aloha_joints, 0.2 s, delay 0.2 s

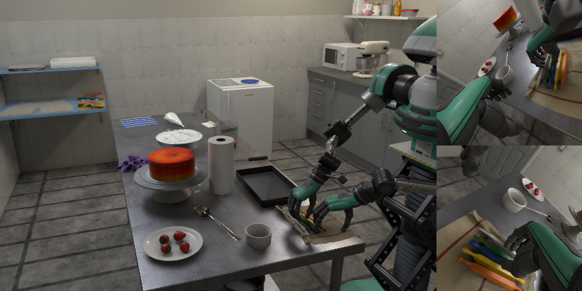R joints 44 17 -61 83 13 -69 56, 541 -9 874, 2 0 -100, 100 4 2, 21, tips 15 29 124, 21 65 125, 4 65 125, -13 66 122, -28 68 110. L joints 37 44 -40 92 65 -52 -16, 551 170 945, 11 -10 -99, -73 67 -14, 60, tips 15 -10 124, 21 -84 125, 4 -85 125, -13 -85 121, -28 -87 109. Torso joints 354. Base. Camera 1228 1047 1594, -31 -89 -34, -94 33 -1
[0.640, 0.762, -0.691, 1.609, 1.138, -0.906, -0.286, 0.62, 0.015, -0.010, 0.124, 0.021, -0.084, 0.125, 0.004, -0.085, 0.125, -0.013, -0.085, 0.121, -0.028, -0.087, 0.109, 0.761, 0.293, -1.072, 1.456, 0.222, -1.211, 0.977, 0.22, 0.015, 0.029, 0.124, 0.021, 0.065, 0.125, 0.004, 0.065, 0.125, -0.013, 0.066, 0.122, -0.028, 0.068, 0.110, 0.354, 0.000, 0.000, 0.000]

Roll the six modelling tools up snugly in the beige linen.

[0.641, 0.762, -0.691, 1.609, 1.138, -0.906, -0.286, 0.62, 0.015, -0.010, 0.124, 0.021, -0.084, 0.126, 0.004, -0.085, 0.125, -0.013, -0.085, 0.122, -0.028, -0.086, 0.109, 0.755, 0.290, -1.075, 1.446, 0.216, -1.199, 0.980, 0.23, 0.015, 0.028, 0.124, 0.021, 0.065, 0.125, 0.004, 0.066, 0.125, -0.013, 0.066, 0.122, -0.028, 0.069, 0.110, 0.354, 0.000, 0.000, 0.000]
